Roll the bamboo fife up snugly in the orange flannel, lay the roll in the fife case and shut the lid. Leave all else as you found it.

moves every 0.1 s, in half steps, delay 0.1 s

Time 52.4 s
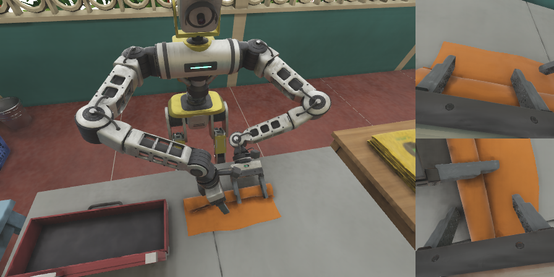C549 R517657316537593491520483403080e429588338 L542655314519539410402500480085e595601377

R502500489 L503512484
R502500489 L504512483
R502500489 L505512485
R502502489 L505512485
R502502489 L503514484
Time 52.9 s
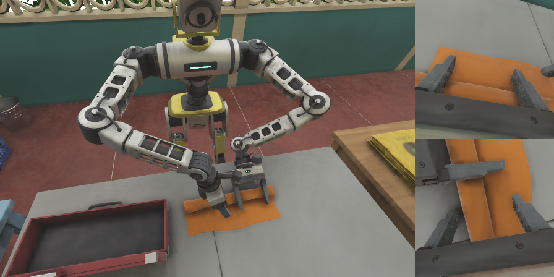C549 R517657313537593492520483403080e430588338 L543656310519539410402500480085e594600377

R502500489 L504514483e492500493
R502500489 L505514485e494500495
R501500490 L505512488e497500497
R501500493 L502512494
hold
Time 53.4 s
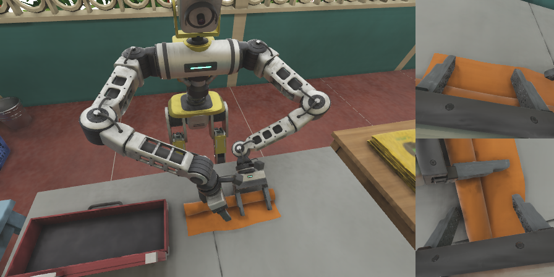C549 R518657310537593492520483403080e431589338 L544657305519539410402500480085e593600375

hold
hold
L500494506
L500480513
L494470534
L488470556
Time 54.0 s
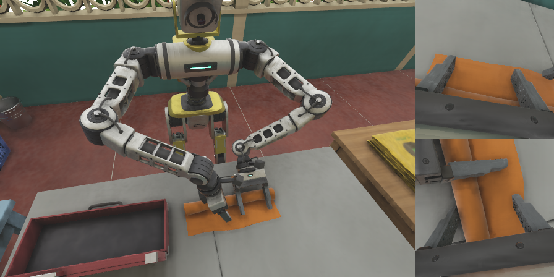C549 R518657310537593492520483403080e431589338 L544654308519540410402500480085e595598376

L491486547
L495506524
L498514509
L500514500
R501500496 L501514493
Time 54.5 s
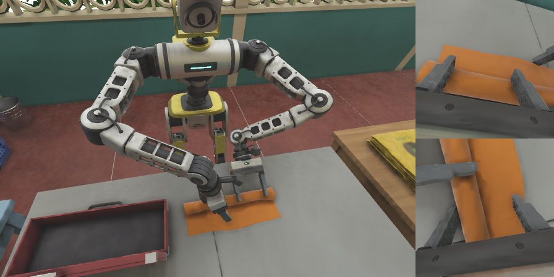C549 R518657310537593491520483403080e431588338 L542653316519539410402500480085e595599377

R502502491 L502516486
R502502491 L504516483
R502500491 L503516484
R502500491 L503516484
R502502491 L503516484
